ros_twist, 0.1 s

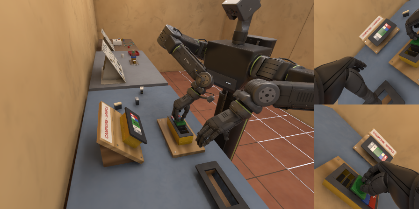R 449 66 101, 0 0 -100, 95 -30 0, 6, tips 12 30 105, 20 49 105, 5 49 105, -8 33 56, -18 33 50. L 500 281 172, 0 0 -100, -91 41 0, 81, tips 13 10 103, 18 -89 104, 3 -90 105, -11 -90 102, -24 -88 86. Base. Camera 888 514 539, -49 -71 -51, -84 54 4

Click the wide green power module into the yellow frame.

right_twist: {linear: {x: 0.005, y: -0.005, z: -0.015}, angular: {x: 0.00, y: 0.00, z: 0.00}}
right_gripper: {position: 0.007}
right_thumb: {thumb_x: 0.000, thumb_y: 0.000, thumb_z: 0.000}
right_index: {index_x: 0.000, index_y: 0.000, index_z: 0.000}
right_middle: {middle_x: 0.000, middle_y: 0.000, middle_z: 0.000}
right_ring: {ring_x: 0.000, ring_y: 0.000, ring_z: 0.000}
right_little: {little_x: 0.000, little_y: 0.000, little_z: 0.000}
left_twist: {linear: {x: 0.000, y: 0.000, z: 0.000}, angular: {x: 0.00, y: 0.00, z: 0.00}}
left_gripper: {position: 0.081}
left_thumb: {thumb_x: 0.000, thumb_y: 0.000, thumb_z: 0.000}
left_index: {index_x: 0.000, index_y: 0.000, index_z: 0.000}
left_middle: {middle_x: 0.000, middle_y: 0.000, middle_z: 0.000}
left_ring: {ring_x: 0.000, ring_y: 0.000, ring_z: 0.000}
left_little: {little_x: 0.000, little_y: 0.000, little_z: 0.000}
cmd_vel: {linear: {x: 0.000, y: 0.000}, angular: {z: 0.00}}
